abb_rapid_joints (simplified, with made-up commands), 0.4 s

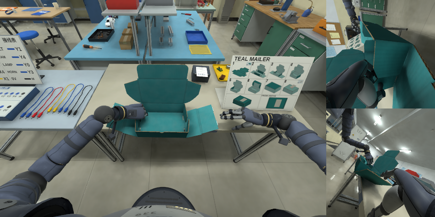R joints 22 60 -34 72 149 -75 -104, 479 -313 62, 15 68 -72, 16 70 69, 96, tips 15 -12 123, 23 106 124, 6 106 125, -10 40 66, -22 39 60. L joints 17 40 -31 113 53 -48 -72, 537 143 50, 73 -1 -68, 3 100 2, 0, tips 17 -36 106, 19 -50 108, 6 -45 63, -10 -43 56, -22 -42 51. Torso joints 680. Base. Head 2 50. Camera 126 3 586, 64 3 -77, 4 -100 0
T_ROB_R: MoveAbsJ [21.9,59.5,-33.7,72.1,149.5,-75.2,-104.0], v10, fine, tool0;
T_ROB_R: g_MoveTo 96.0;
T_ROB_R: Set_thumb [15.3,-11.8,123.0];
T_ROB_R: Set_index [23.2,106.0,124.1];
T_ROB_R: Set_middle [6.2,106.2,125.1];
T_ROB_R: Set_ring [-9.9,40.3,66.1];
T_ROB_R: Set_little [-21.6,39.0,59.7];
T_ROB_L: MoveAbsJ [16.9,39.9,-30.6,113.3,52.9,-47.6,-72.1], v10, fine, tool0;
T_ROB_L: g_MoveTo 0.0;
T_ROB_L: Set_thumb [16.6,-36.5,105.9];
T_ROB_L: Set_index [19.3,-50.2,108.0];
T_ROB_L: Set_middle [6.4,-45.1,62.6];
T_ROB_L: Set_ring [-10.5,-43.1,55.6];
T_ROB_L: Set_little [-22.0,-41.8,50.7];
Set_torso [679.7];
Set_base [0.0,0.0,0.0];
Set_head [2.4,50.5];

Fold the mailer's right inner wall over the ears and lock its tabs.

T_ROB_R: MoveAbsJ [22.0,59.4,-33.7,72.0,149.4,-75.2,-104.0], v10, fine, tool0;
T_ROB_R: g_MoveTo 69.1;
T_ROB_R: Set_thumb [15.4,6.0,124.1];
T_ROB_R: Set_index [24.1,87.6,125.5];
T_ROB_R: Set_middle [6.2,90.2,125.1];
T_ROB_R: Set_ring [-10.2,40.4,66.3];
T_ROB_R: Set_little [-21.4,39.1,59.7];
T_ROB_L: MoveAbsJ [17.1,39.7,-30.9,112.6,52.9,-47.7,-72.3], v10, fine, tool0;
T_ROB_L: g_MoveTo 0.1;
T_ROB_L: Set_thumb [20.8,-57.9,90.8];
T_ROB_L: Set_index [24.4,-31.1,91.7];
T_ROB_L: Set_middle [6.3,-45.2,62.5];
T_ROB_L: Set_ring [-10.7,-43.5,55.3];
T_ROB_L: Set_little [-21.6,-41.8,50.7];
